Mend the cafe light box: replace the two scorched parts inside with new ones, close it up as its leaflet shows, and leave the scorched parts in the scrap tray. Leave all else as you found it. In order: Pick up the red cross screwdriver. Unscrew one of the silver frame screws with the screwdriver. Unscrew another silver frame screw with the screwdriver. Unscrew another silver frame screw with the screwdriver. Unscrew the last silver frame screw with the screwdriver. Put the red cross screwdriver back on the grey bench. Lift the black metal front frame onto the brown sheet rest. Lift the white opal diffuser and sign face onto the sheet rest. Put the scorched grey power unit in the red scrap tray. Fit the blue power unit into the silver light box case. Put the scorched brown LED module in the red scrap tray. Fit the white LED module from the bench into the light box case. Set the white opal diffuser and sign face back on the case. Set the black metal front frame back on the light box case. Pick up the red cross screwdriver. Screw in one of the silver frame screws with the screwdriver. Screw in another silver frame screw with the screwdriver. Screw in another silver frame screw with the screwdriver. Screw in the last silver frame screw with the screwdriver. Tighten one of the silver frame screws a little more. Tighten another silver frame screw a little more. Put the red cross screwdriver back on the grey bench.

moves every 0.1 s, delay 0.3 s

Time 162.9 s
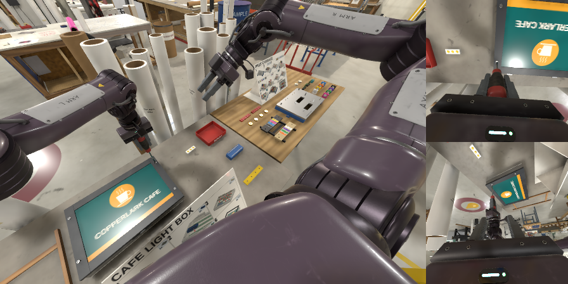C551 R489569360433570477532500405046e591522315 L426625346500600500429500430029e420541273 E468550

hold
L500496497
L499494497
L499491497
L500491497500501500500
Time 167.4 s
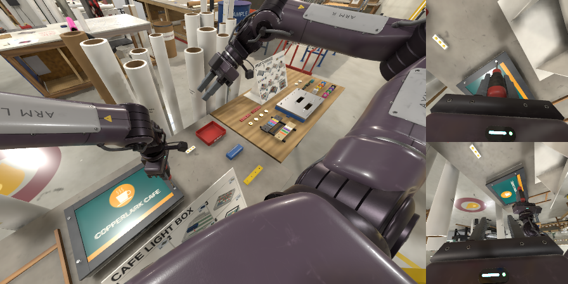C551 R489569360433570477532500405046e591522316 L456624313500600500504500400029e425506259 E468550

L499499499
hold
hold
L500499499
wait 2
L500500498
L499501498
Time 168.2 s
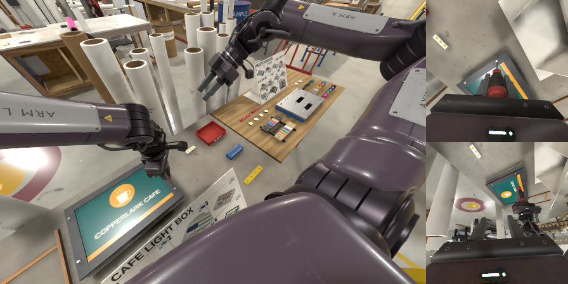C551 R489569360433570477532500405046e591522316 L456624313500600500504500400029e425506259 E468550

L499503498
L499505499
L500505499
L500505498
L500504498
L500503498
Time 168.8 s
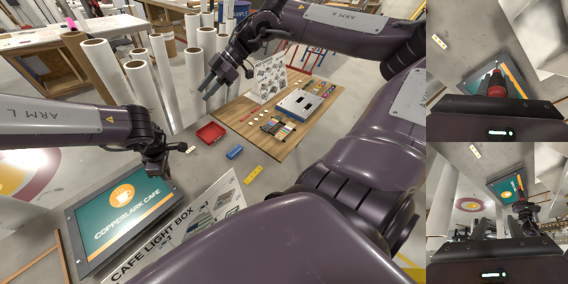C551 R489569360433570477532500405046e591522316 L456626313500600500504500400029e425508260 E468550

L500502498500496500500
L499502498500491500500
L499502498500483500500
L499502498500476500500
L499502498500468500500
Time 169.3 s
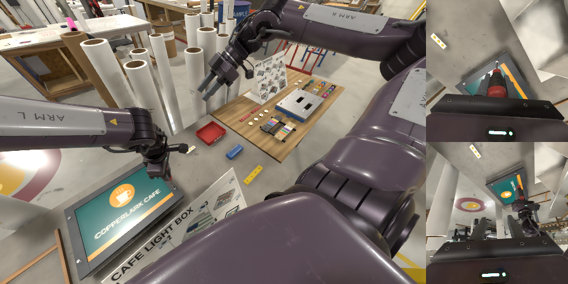C551 R489569360433570477532500405046e591522316 L456627314500600500508500400029e424509261 E468550

L499502499500461499500
L499502499500454499500
L500501499500450500500
L500501499501448500500
L500501499501448500500e489515503
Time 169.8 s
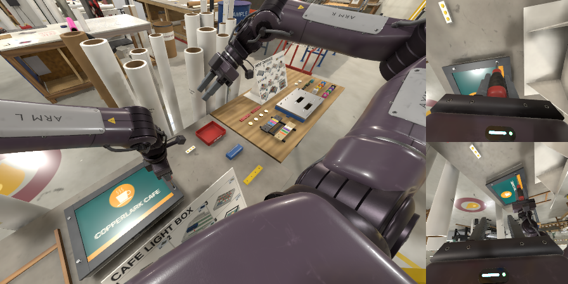C551 R489569360433570477532500405046e591522316 L456627314500600500561500421029e419514262 E468550

L500501499501448499500
L500501499501448499500
L500501500500448499500
L499501500500447499500e493515503
L499501499501447499500
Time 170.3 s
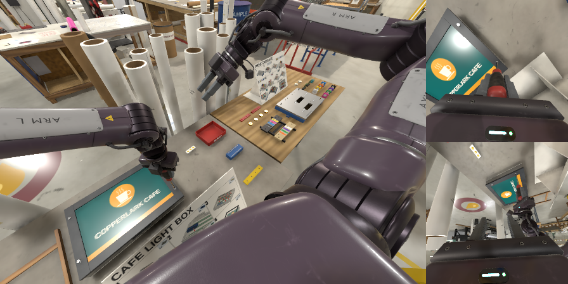C551 R489570360433570477532500405046e591522316 L456627314500600500600500506029e412522263 E468550

L499501499501448500500
L499500500501448500500
L499500500501448500500e495514501
L499500499501448500500e496510501
L499500499501448500500e499503501
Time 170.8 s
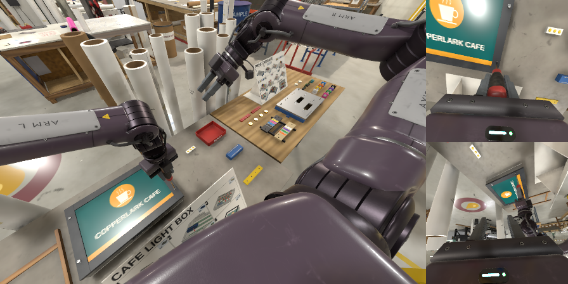C551 R489570360433570477532500405046e591522316 L456627314500600500550500586029e408530264 E468550

L499500499501448500500e500501500
L499501499501448500500e501499500
L499500499501448500500e500500501
L499501499501449500500e501499501
L499501499501453500500
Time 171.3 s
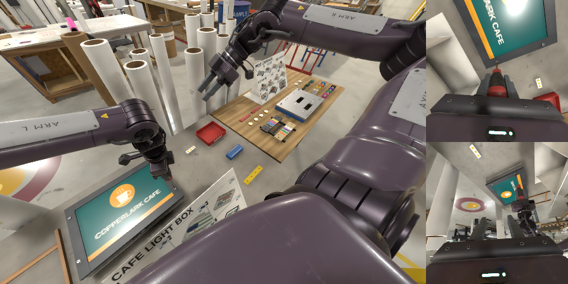C551 R489569360433570477532500405046e591522316 L456627314500600500455500589029e407532264 E468550

L499501499501458500500e500503501
L499501499501465500500e503497501
L499501499501472500500
L499501499501481500500
L499501499501488500500
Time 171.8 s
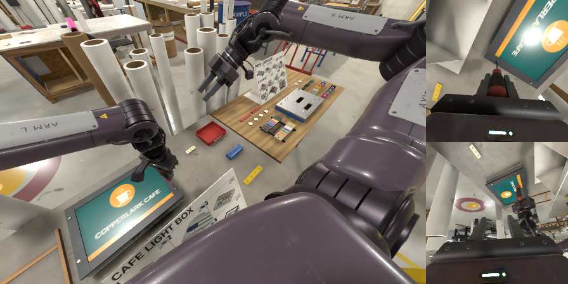C551 R489570360433570477532500405046e591523316 L456628314500600500403500522029e407532264 E468550

L499501499501494501500
L500501499501498501500
hold
L499501499
L499500499
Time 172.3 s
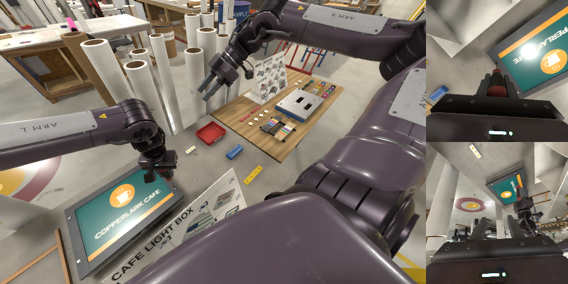C551 R489570360433570477532500405046e591522316 L456627314500600500400500495029e407533264 E468550

L499498499
L499496499
L499493499
L499492499501501500500
L500494498500505500500
L500497497500510500500
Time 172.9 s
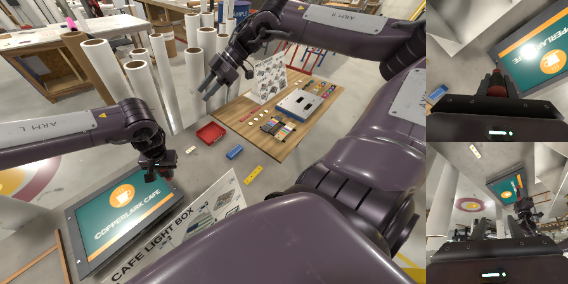C551 R489570360433570477532500405046e591522316 L456626313500600501400500495029e407532263 E468550

L500499498500516500500e504494501
L500500498500523500500
L500499499500532500500
L500499499500539500500
L499499499500544500500e508487500
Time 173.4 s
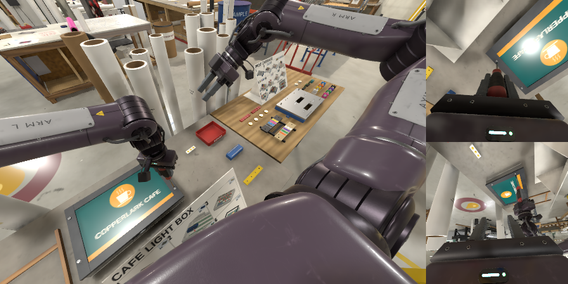C551 R489570360433570477532500405046e591522316 L456625313500600500403500526029e407530263 E468550

L500499498500549500500
L500498498501551500500
L500499499501551500500e510487499
L500500498500551500500
L500499498500551500500
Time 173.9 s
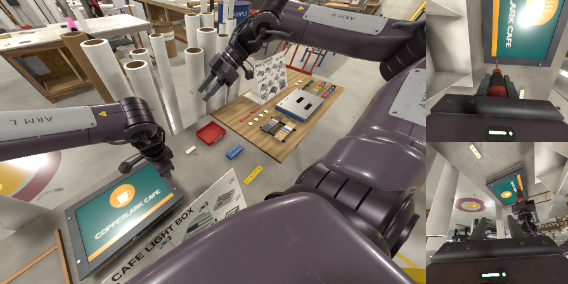C551 R489570360433570477532500405046e591522316 L455625314500600501460500592029e410523262 E468550

L500498499501552500500e513486500
L500499498501552500500
L500499497501551501500
L500499497500551501500e515488500
L500499498500551500500
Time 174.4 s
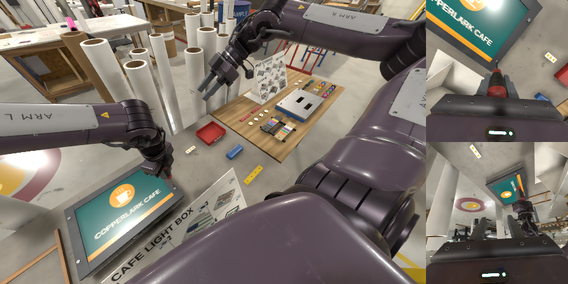C551 R489570360433570477532500405046e591522316 L456625314501600501546499589029e416515261 E468550

L500499499500551500500e516488499
L500499498500551500500
L500499498500552500500
L500499498500552500500e507496500
L499499497501551500500e500501501
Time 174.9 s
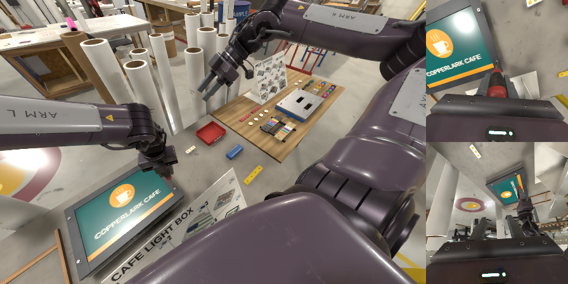C551 R489570360433570477532500405046e591522316 L456624314500600500599500512029e424508260 E468550

L499499497500551499500e497503501
L499499498500551500500e501501502
L499499499500547500500e501502502
L500500499500542500500e501502502
L500500498500535500500e499504502
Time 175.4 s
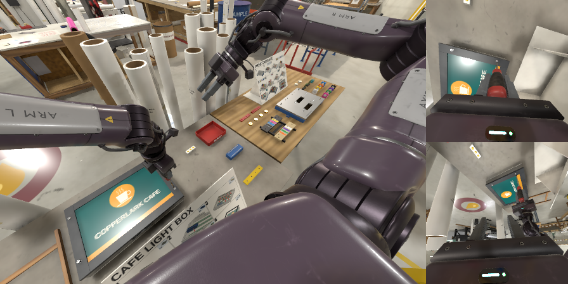C551 R489570360433570477532500405046e591522316 L456625313500600500565500424029e425506259 E468550

L499499498501527500500
L499499498500519500500
L499499498500513500500
hold
hold
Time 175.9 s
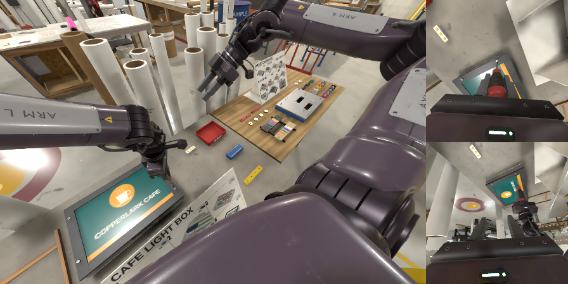C551 R489569360433570477532500405046e591522316 L456624313500600500508500400029e426506259 E468550

L500499499500500500500
hold
L500499498
hold
L499500498
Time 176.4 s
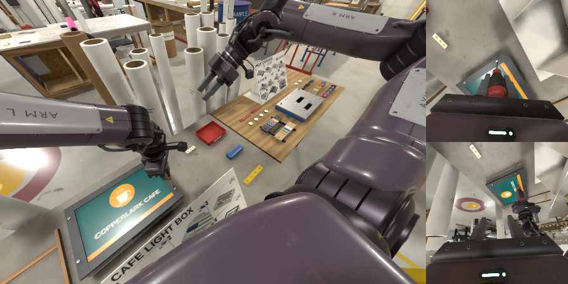C551 R489569360433570477532500405046e591522316 L456625313500600500505500400029e426506259 E468550

L499502499
L499504499
L500504498e496507505
L500503498
L500503498e494509504
L500502498
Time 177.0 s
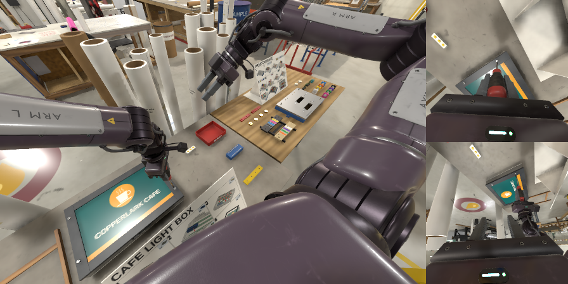C551 R489570360433570477532500405046e591522316 L456626313500600500505500400029e425507260 E468550

L499501498500496500500
L499501498500491500500
L500501499500484500500
L500501499500476500500
L500501498500468500500
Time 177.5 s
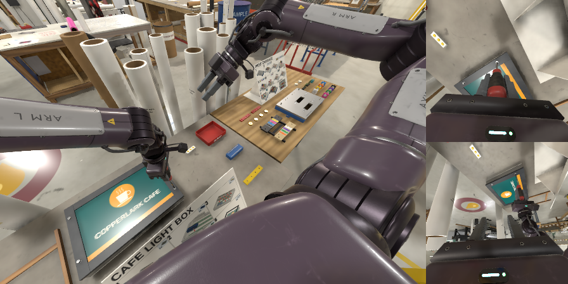C551 R489569360433570477532500405046e591522316 L456627313500600500515500401029e423510261 E468550

L500501498500461500500
L500501499500454500500
L500501499500450500500
L500501499501448500500
L500501499501448499500
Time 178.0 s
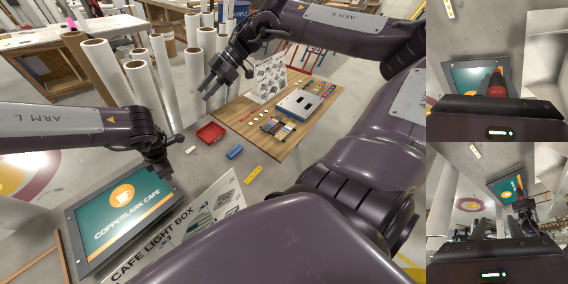C551 R489570360433570477532500405046e591522316 L456627314500600500569500427029e418515262 E468550

L499501499501448499500
L499501499501448499500e491515503
L500501499500448500500
L500501500500448500500
L499502499501448500500e495512501
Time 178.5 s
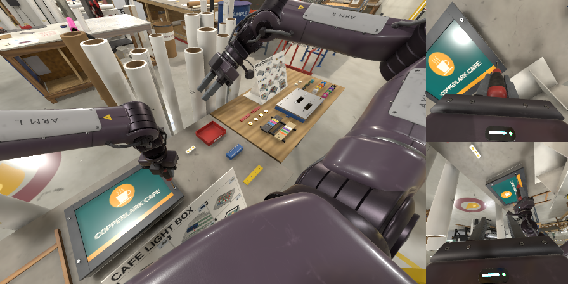C551 R489570360433570477532500405046e591523316 L456627314500600500597500526029e411523263 E468550

L499502499501448499500
L499502499501448500500e495513502
L499501500501448500500
L498501500501448500500e496511501
L498501499501448500500e499505501
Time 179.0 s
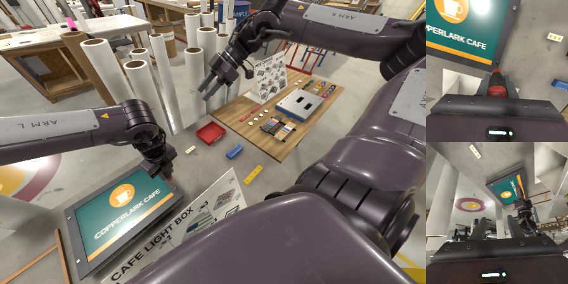C551 R489570360433570477532500405046e591522316 L456627314500600500541500591029e408530264 E468550

L499501499501447500500e501499501
L499501499501448500500
L499501499501448501500e502501501
L499501499501449500500e502500501
L499501499501452500500e503498501
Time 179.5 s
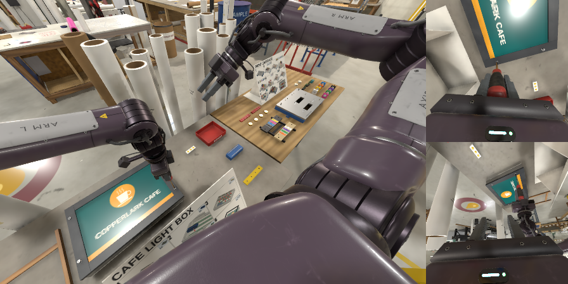C551 R489570360433570477532500405046e591522316 L455627314500600500439500579029e406533264 E468550

L499501499501457501500e503499502
L499501499501465501500
L499502499501472500500
L499502499501479500500
L499502499501487500500
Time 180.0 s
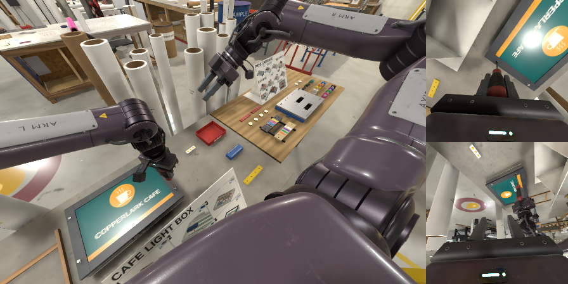C551 R489570360433570477532500405046e591522316 L455627314500600500402500518029e407533263 E468550

L499502499501493500500
hold
hold
L499499499
L500497499
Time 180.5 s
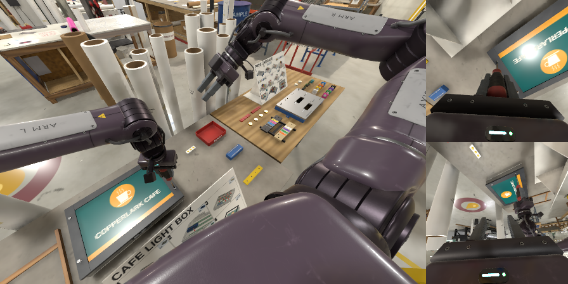C551 R489570360433570477532500405046e591522316 L455627314501600500400501495029e406535263 E468550

L500494499
L500492499501501501500
L500494498500505500500e504493500
L500497498500510500500
L499499498500516500500
L500499499500523500500
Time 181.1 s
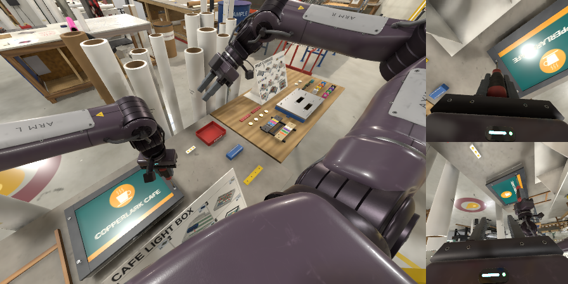C551 R489570360433570477532500405046e591523316 L456625313500600501400500497029e406532263 E468550

L500499499500532500500
L500499499500539500500e506490501
L500500498500545500500
L500499498501549500500
L500499498501550500500e509486500
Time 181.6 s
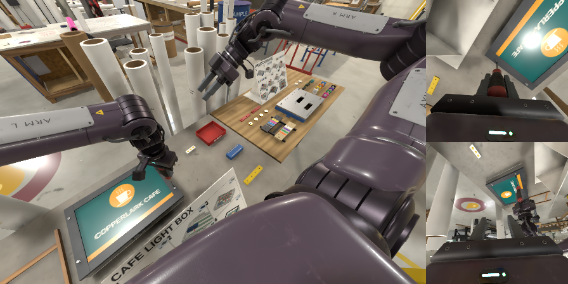C551 R489569360433570477532500405046e591522316 L456624314500600500409500540029e408528262 E468550

L500499498501551500500
L500499498500552501500
L500499498500551501500e512487500
L500499499500551500500
L500499499500551500500
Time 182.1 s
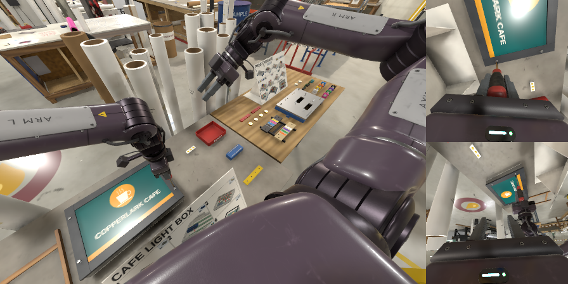C551 R489570360433570477532500405046e591522316 L456625313500600501479500598029e412522262 E468550

L500499498501551500500e513486499
L500499498501551500500
L500498498500551500500
L500498498500551500500e515488499
L500499498500552500500
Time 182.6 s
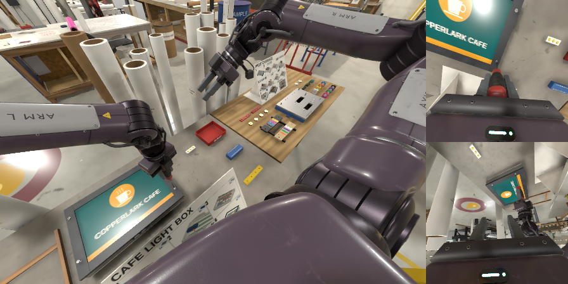C551 R489570360433570477532500405046e591522316 L456625314500600501569500572029e418513261 E468550

L500499498500552500500
L499499498500551500500
L499499498501551500500e505497501
L499500497501551500500e499502502
L499500497500551500500e500503502
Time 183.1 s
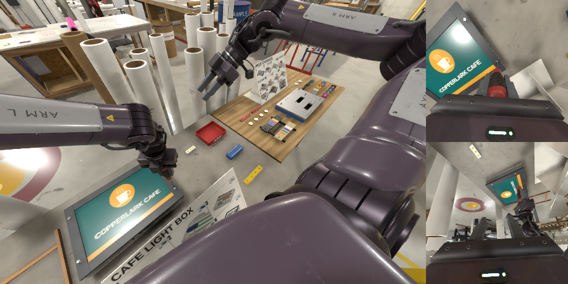C551 R489569360433570477532500405046e591522316 L456624314500600500598500482029e426507259 E468550

L499499498500547500500e502502502
L500498499500542500500e500503502
L500499498500535500500
L500499498500527500500
L500499498500519500500e500502502
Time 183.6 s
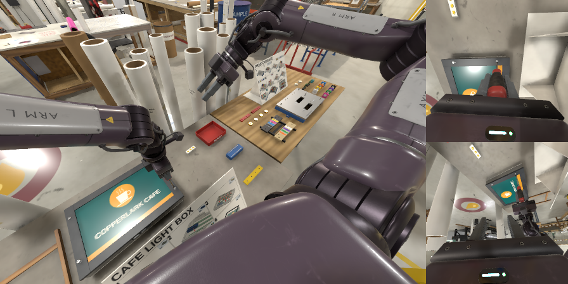C551 R489570360433570477532500405046e591522316 L456625313500600500537500407029e425507259 E468550

L499499498500513500500e494507503
hold
hold
L500499499500500500500
hold
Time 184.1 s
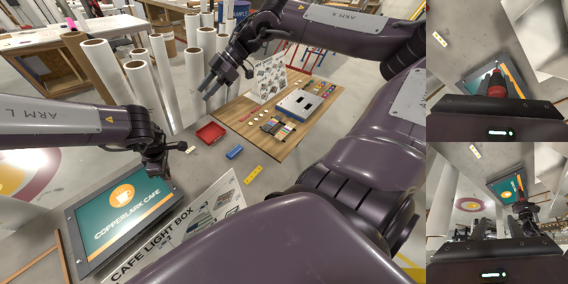C551 R489570360433570477532500405046e591522316 L456624313500600500505500400029e424507259 E468550

hold
L500500498
hold
L499502498
L500503498
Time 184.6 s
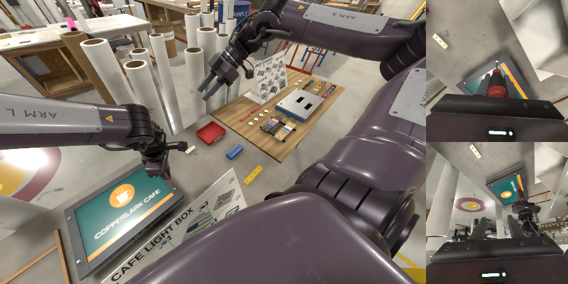C551 R489570360433570477532500405046e591522316 L456625313500600500505500400029e424507259 E468550

L500503499
L500503499
L500503498
L500502498
L500501498501496500500
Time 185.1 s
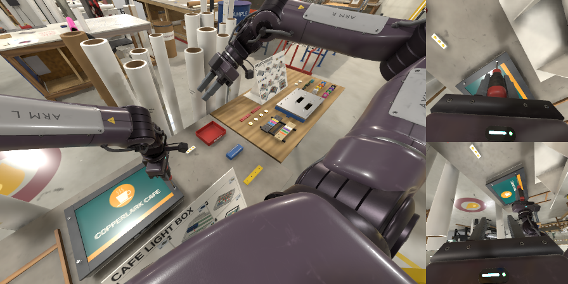C551 R489570360433570477532500405046e591522316 L456626313500600500505500400029e425508260 E468550

L500501498501491500500
L499501499500483500500
L499501499500476499500
L499501499500468499500
L500501499500461500500
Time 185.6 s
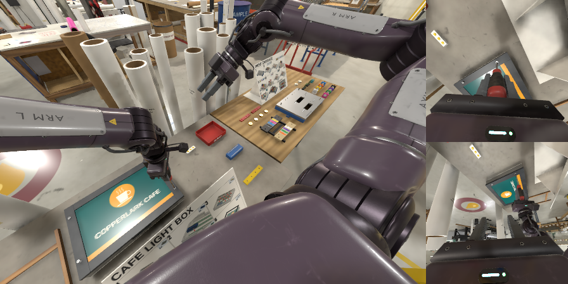C551 R489570360433570477532500405046e591522316 L456627313500600500514500401029e423510261 E468550

L500501499501454500500
L500501498501450500500
L500501499501448499500
L500500499501448499500e489515503
L500500499500448499500
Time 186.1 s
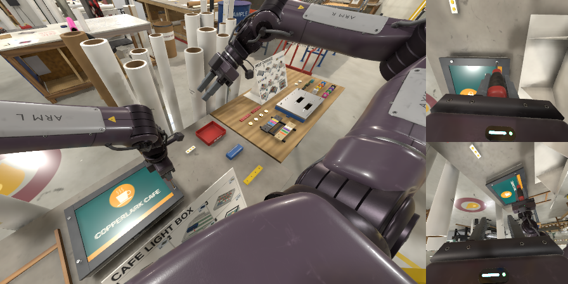C551 R489570360433570477532500405046e591522316 L456627314500600500575500434029e417516262 E468550

L500500499500448499500
L500500499501448499500
L500500499501448499500e492515502
L499500500501448499500
L499501500501448499500
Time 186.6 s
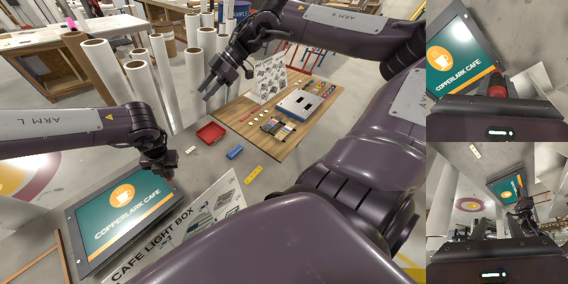C551 R489570360433570477532500405046e591522316 L456627314500600500597500526029e411524263 E468550

L499501500501448499500
L499501500501448499500e495514502
L500501500501449500500e499506501
L500501499501449500500e500503501
L499500499501448500500e500500500
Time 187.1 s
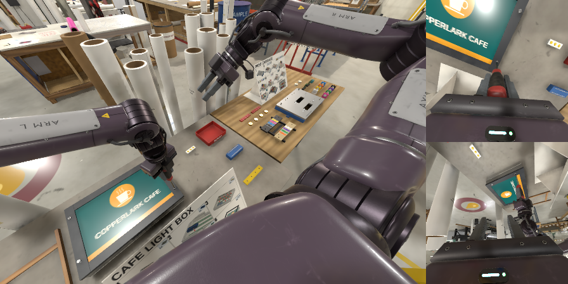C551 R489570360433570477532500405046e591522316 L456627314500600500531500595029e407531264 E468550

L499500499501448499500e499500500
L499500499501449500500e498504500
L499500499501450500500e500501500
L499501499501453500500
L500501498501458500500e502498500
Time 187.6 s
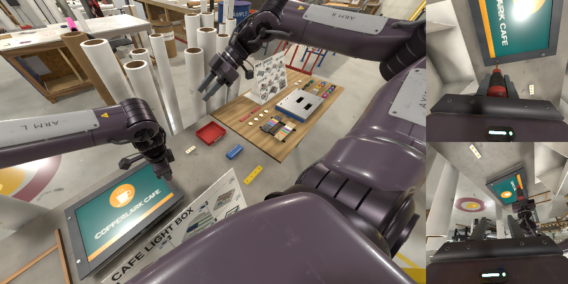C551 R489570360433570477532500405046e591522316 L456627314500600500431500572029e407532264 E468550

L499501498501465500500
L499501498501472500500e500502501
L499501499501480500500
L499501499501487500500
hold
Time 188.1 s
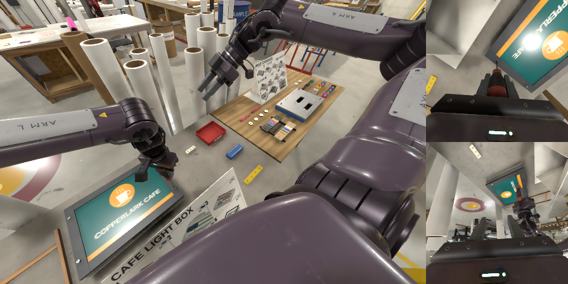C551 R489569360433570477532500405046e591522316 L456626313500600500401500512029e407531263 E468550

hold
hold
L500499499
L500497499
L500494499
L499492499
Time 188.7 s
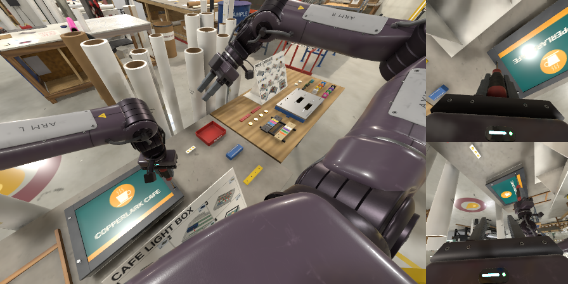C551 R489570360433570477532500405046e591522316 L456627313500600500400500496029e406533263 E468550

L499495498500504500500
L499497498500509500500
L500499498500517500500
L500500498500524500500
L500499499500532500500e507491501
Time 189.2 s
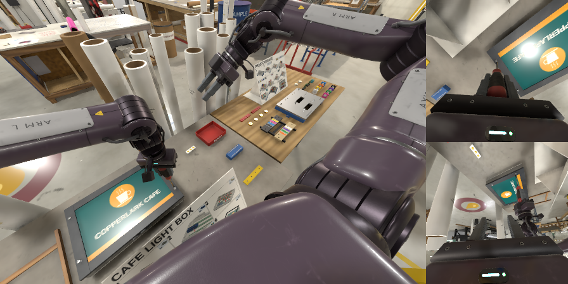C551 R489570360433570477532500405046e591522316 L456625313500600501400500502029e406531263 E468550

L500499499500538500500
L500499499500544500500
L500499498501549500500e509487501
L500499498501551501500
L500499498500551501500
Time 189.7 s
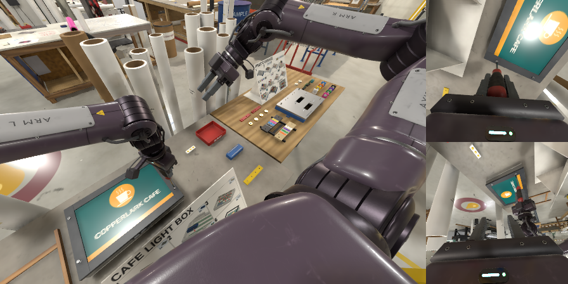C551 R489569360433570477532500405046e591522316 L456624314500600500422500562029e409526262 E468550

L500499498500551500500e511487500
L500499499500551500500
L500499498500552500500
L501499498501552500500e513487499
L500499498501551500500
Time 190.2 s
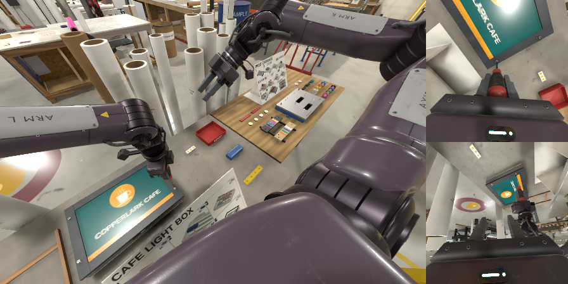C551 R489570360433570477532500405046e591522316 L456625314500600500508500600029e414519262 E468550

L500498498500551500500
L499498498500551500500e515487499
L499499498501551500500
L500499498500551500500
L500499498500552500500
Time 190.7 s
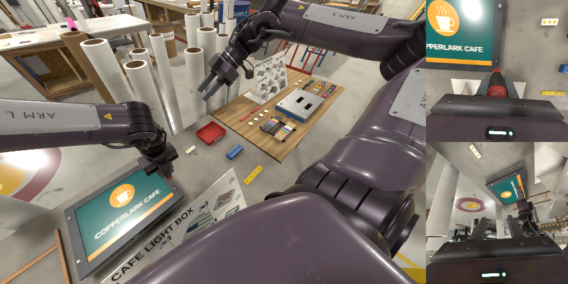C551 R489570360433570477532500405046e591522316 L456624314500600500587500549029e421511260 E468550

L500499498500552500500e509496500
L499499498501551500500e501501501
L499499498501551500500e501501502
L499499498500550500500e502501502
L500499498500547500500e500503503
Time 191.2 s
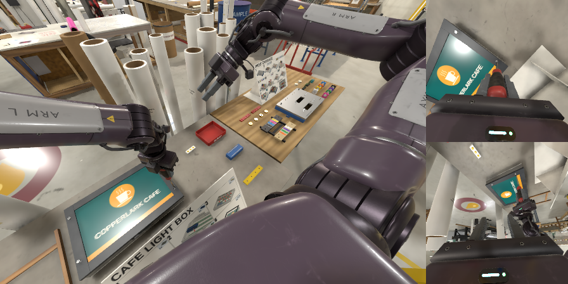C551 R489570360433570477532500405046e591522316 L456624314500600500589500454029e425507259 E468550

L500499498500542500500e501502502
L500499498500535500500
L500499498500528500500e500503502
L499499499500519500500
L499500499500512500500
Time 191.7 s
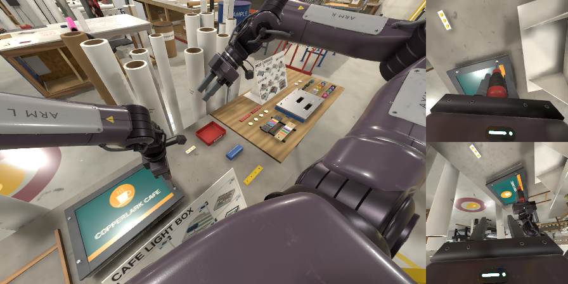C551 R489570360433570477532500405046e591522316 L456625313500600500526500403029e426506259 E468550

L499499498500506500500
L500499498501502500500
L500499498
L500499498500500500500
hold
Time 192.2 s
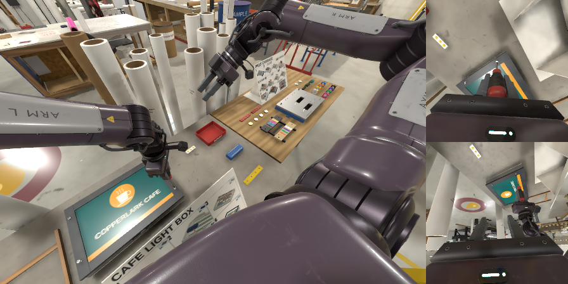C551 R489570360433570477532500405046e591522316 L456625313500600500505500400029e426506259 E468550

hold
L499500498
L498500498
L499501498
L500503499
L500503499
